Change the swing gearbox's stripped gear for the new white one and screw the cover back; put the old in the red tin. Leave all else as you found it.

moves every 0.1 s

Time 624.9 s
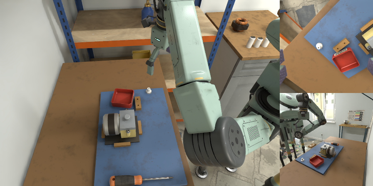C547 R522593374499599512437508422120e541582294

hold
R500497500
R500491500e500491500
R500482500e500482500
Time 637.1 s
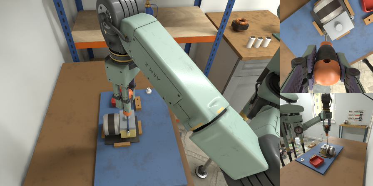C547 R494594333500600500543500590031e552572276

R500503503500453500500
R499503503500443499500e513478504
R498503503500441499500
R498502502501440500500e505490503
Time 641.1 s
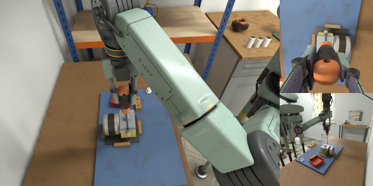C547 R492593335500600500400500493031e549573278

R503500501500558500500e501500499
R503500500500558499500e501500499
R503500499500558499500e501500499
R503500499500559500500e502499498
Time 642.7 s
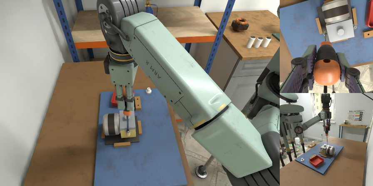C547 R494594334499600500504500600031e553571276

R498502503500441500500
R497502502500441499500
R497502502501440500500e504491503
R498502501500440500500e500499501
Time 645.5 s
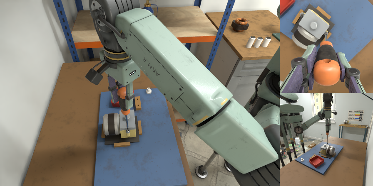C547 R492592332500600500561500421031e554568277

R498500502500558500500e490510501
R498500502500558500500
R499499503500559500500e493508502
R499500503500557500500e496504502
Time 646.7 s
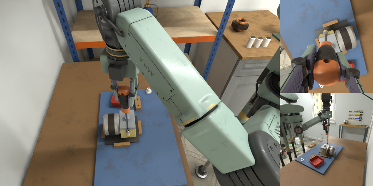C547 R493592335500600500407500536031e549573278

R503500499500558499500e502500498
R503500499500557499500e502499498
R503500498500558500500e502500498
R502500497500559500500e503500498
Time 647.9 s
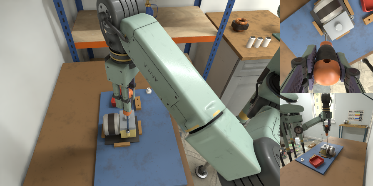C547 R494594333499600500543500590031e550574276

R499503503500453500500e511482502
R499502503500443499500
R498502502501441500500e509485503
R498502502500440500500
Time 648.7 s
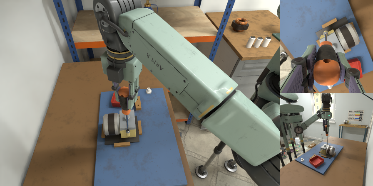C547 R493594335500600500404500528031e556563278

R497502499500440500500e497503500
R497502499500441500500e499500501
R497502498500440500500e500500500
R498502497500440500500e499503499
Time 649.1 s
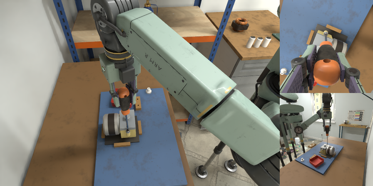C547 R492594335500600500417499444031e556563279

R498502497500440500500e501500499
R499502497500440500500e501501499
R500502497500440500500e503499498
R501502497500440500500e503499498
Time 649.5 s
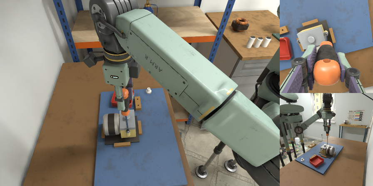C547 R491594333500600500492500400031e556563278

R501502497500441500500e500503497
R501502497500441500500e502500498
R502502498500439499500e503500498
R503502499500441500500e501503498
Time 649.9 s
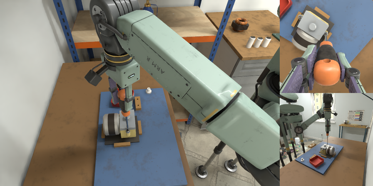C547 R492594332500600500571500430031e557563277

R503502499500444500500e503500498
R501502499500464499500
R500502500500487499500
R500502500500497500500
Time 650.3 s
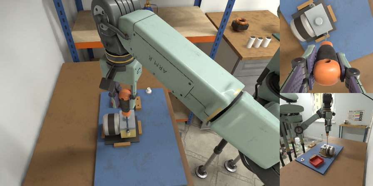C547 R493594332500600500594500465031e558562277

hold
hold
R499497500500506499500
R499493500500514499500
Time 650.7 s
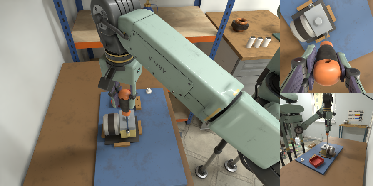C547 R493593332501600500592499460031e558562277

R499494501500532500500
R498497501500549501500
R497500502500556500500
R497500502500557499500
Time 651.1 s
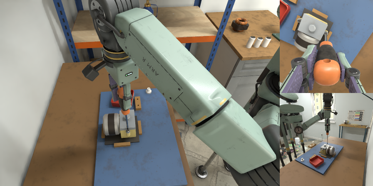C547 R492592333500600500543500410031e553568277

R498500503500558500500e491509502
R499500502500558500500
R500499503500557500500e493507502
R500500503500558500500e496504501
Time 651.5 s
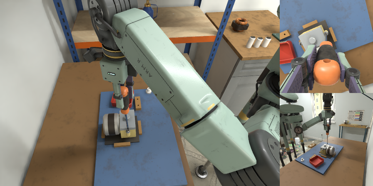C547 R491592334500600500460500409031e549572278

R501500503500559500500e499500501
R502500503500558500500e499500501
R502500503500557500500e500500500
R502500502500558500500e500500500
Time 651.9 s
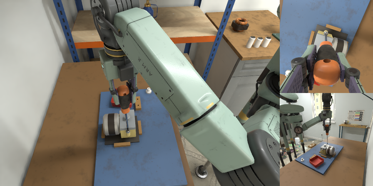C547 R492592335500600500404500472031e549573278

R503499502500559500500e501500499
R503499501500557500500e501500499
R503500500500558499500e501500499
R503500499500559499500e501500499
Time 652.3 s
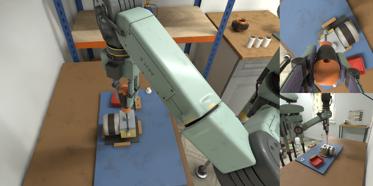C547 R493592335500600500417500556031e549573278

R503500499500557500500e502500498
R502500498500557500500e503500498
R502500497500558500500e502500498
R501500497500557500500e502500498
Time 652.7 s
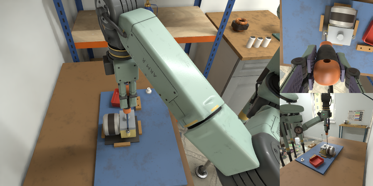C547 R494592334500600500488500599031e550573277

R501500497500558500500e502499498
R501500497500554500500e502499499
R500503499500535500500
R500506500
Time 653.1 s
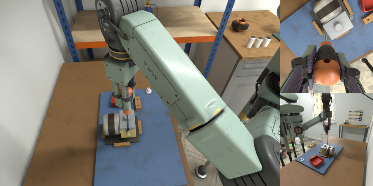C547 R494593333500600500548500588031e551573276

R500506500
R500504500500496500500
R500503502500476500500
R500503503500453499500e511482501
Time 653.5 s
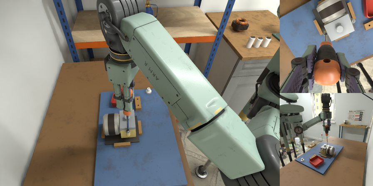C547 R494594334500600499527501596031e551573276

R499502503500442500500
R498502503501439500500e509484503
R498502502501441500500
R497502502501441500500e506489504
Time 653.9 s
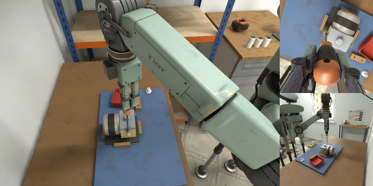C547 R494594335500600500442500581031e556564277

R497502501500441500500e500498502
R496502501500440500500e498499502
R496502500501440500500e499499501
R497502499500441500500e498503500
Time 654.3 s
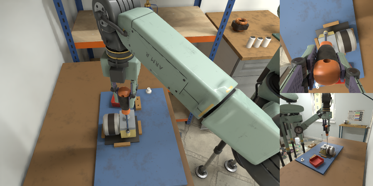C547 R492594335500600500400500507031e556563278

R497502499500441500500e500500500
R497502498500440500500e500500500
R498502498500440500500e499504498
R499502497500439500500e501501499
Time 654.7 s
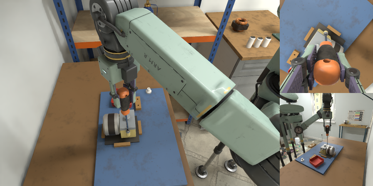C547 R491594334500600500431500427031e555563279

R499502497500440500500e502501498
R500502497500440500500e500503497
R500502497500441500500e502500498
R501502497500441500500e502502497
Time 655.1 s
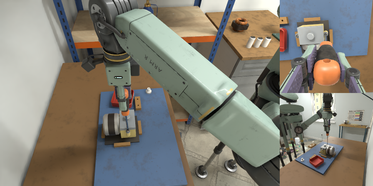C547 R491594333500600500513500401031e556563278

R502502497500440500500e502503497
R502502498500440500500e503500497
R503502498500440500500e503500497
R503502499500445500500e504497499
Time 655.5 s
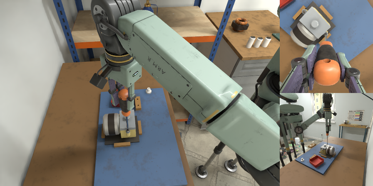C547 R493594332499600500584500446031e557563277

R501502500500464500500
R500502500
hold
hold
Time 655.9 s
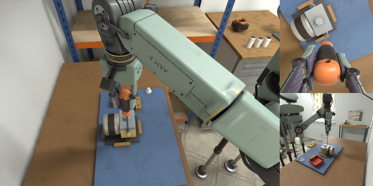C547 R493594332500600500594500465031e558562277

R500497500500505500500
R499493500500514500500
R498493500500532500500
R498497501500548499500
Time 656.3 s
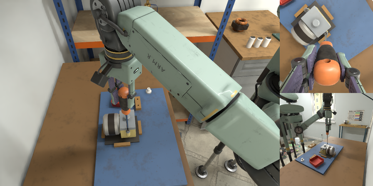C547 R492592332500600500577500436031e557564277

R497500502500556499500
R497501502500558500500
R498500502500557500500e492510501
R499500503500557500500
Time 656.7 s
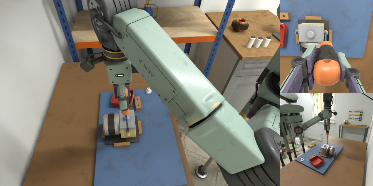C547 R491592333500600500501500400031e551570278

R500499504500558500500e494507501
R500500503500558500500e497503501
R501500503500558500500e498501501
R501500503500558500500e499500501
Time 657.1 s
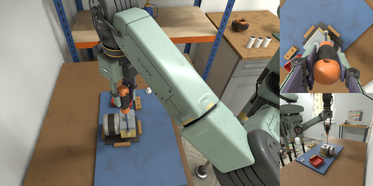C547 R491592334500600500424500435031e549572278

R502500502500557500500e500499500
R502500502500558500500e500500500
R503499502500557500500e501500499
R503500501500557499500e501500499
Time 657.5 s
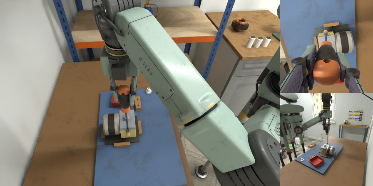C547 R492592335500600500401500515031e549572278

R503500500500557499500e501500499
R503500499500558500500e502500498
R503499499500557500500e503500498
R503499498500558500500e502500498
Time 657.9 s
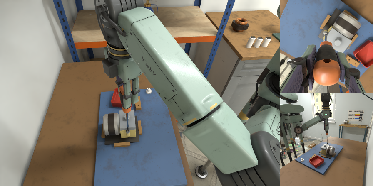C547 R494592335500600500447500585031e550572278

R502500498500559500500e502500498
R501500497500558500500e502500498
R501500497500558499500e502500499
R501500497500554500500e502500498
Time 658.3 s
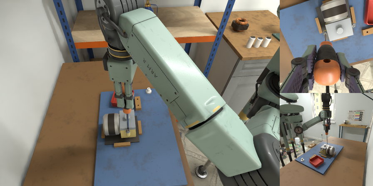C547 R494592334500600500529500596031e550573277

R500503498500535500500
R500506500500513500500
R500507500
R500504500500496500500
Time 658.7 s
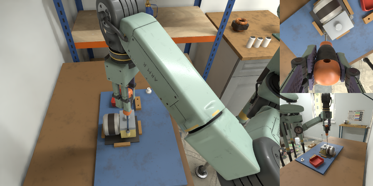C547 R494594333500600500548500588031e550574276

R500503502500475500500e507490500
R499503503500453499500
R499502503500443500500
R498502503500440500500e509485503
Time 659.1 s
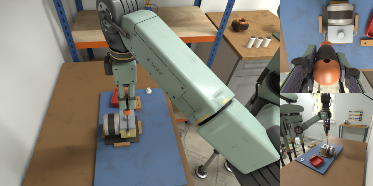C547 R494594335499600499483501599031e554568277

R498502502501441500500
R497502502501439500500e507488504
R497502501500440500500e501497502
R497502501500440500500e496503501
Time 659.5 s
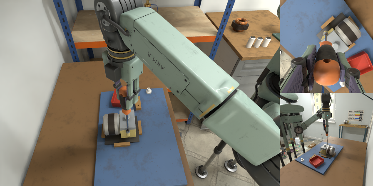C547 R493594335500600499413500550031e556563278

R496502500501439500500e499500501
R497502499501439500500e499501500
R497502499500441500500e498503499
R497502498500440500500e499501500
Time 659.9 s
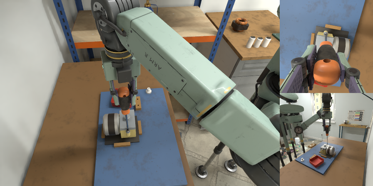C547 R492594335500600499407500463031e555564279

R498502497500440500500e500501499
R499502497500441500500e503498499
R499502497500440500500e502500498
R500502497500440500500e500504497
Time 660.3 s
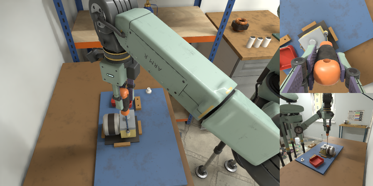C547 R491594334500600500469500405031e556563279

R501502497500440500500e502500498
R501502497500440500500e502501497
R502502498500439500500e502502497
R502502498500441500500e503500498
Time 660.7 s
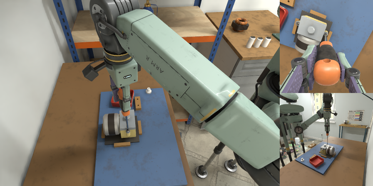C547 R492594332500600500554500416031e557563278

R503502499500439500500e503501498
R502502499500444500500e504498499
R501502500500466499500
R500502500500487499500
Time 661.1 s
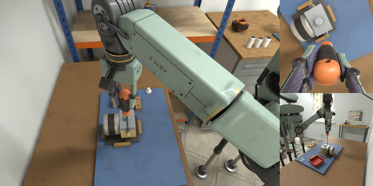C547 R493594332500600500594500465031e558562277

R500502500500497500500
hold
R500501500501501500500
R500497500500506500500
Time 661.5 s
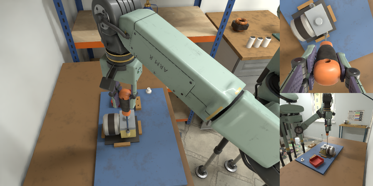C547 R493594332500600500593500464031e558562277

R499493500500514500500
R498494500500531500500
R498498501500548499500
R497500502500557499500
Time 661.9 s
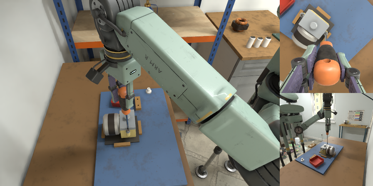C547 R492592332500600500561500421031e555566278

R497500502500558500500
R498500502500558500500
R499500502500557500500e491510501
R499500503500558500500e496503501
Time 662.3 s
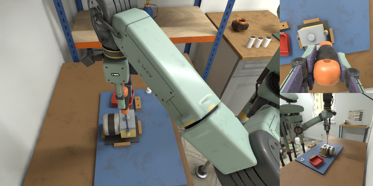C547 R491592333500600500479500402031e549572278

R500499503500557500500e499500501
R501499503500558500500e499500501
R502500503500558500500e500499501
R502500503500557500500e499500501
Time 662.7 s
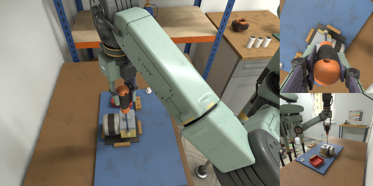C547 R492592335500600500412500452031e549572278

R502500502500557500500e500500500
R503500502500558500500e501499500
R503500501500558499500e501499500
R503499500500558499500e501500499
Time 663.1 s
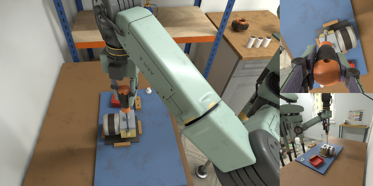C547 R493592335500600500406500535031e549572278

R503499499500558500500e501500498
R503500499500558500500e502500498
R502500499500558500500e502500498
R502500498500558500500e502500498
